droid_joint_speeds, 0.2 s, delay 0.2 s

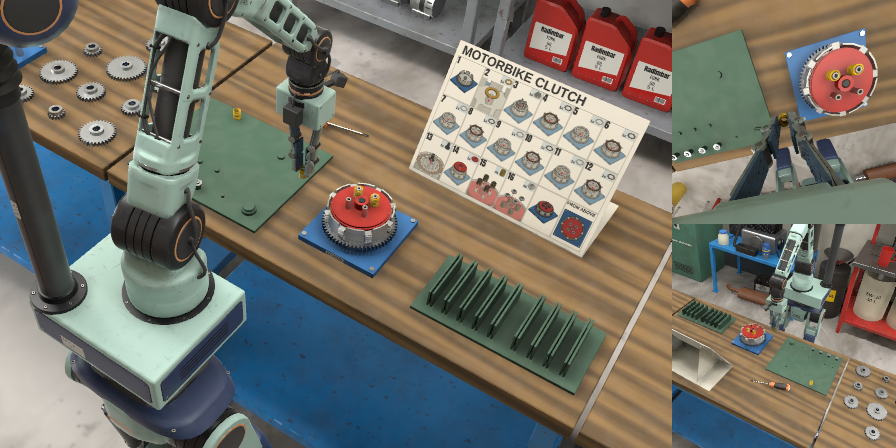R joints -8 18 -6 118 3 44 0, 441 21 1026, 0 0 -100, 1 -100 0, 16. Torso joints 431. Base. Camera -550 -662 2113, 59 36 -72, 56 -83 5

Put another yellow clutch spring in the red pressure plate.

[0.24, 0.06, -0.35, -0.18, 0.16, 0.15, -0.68, 0.92, 0.000, 0.000, 0.000, 0.00]
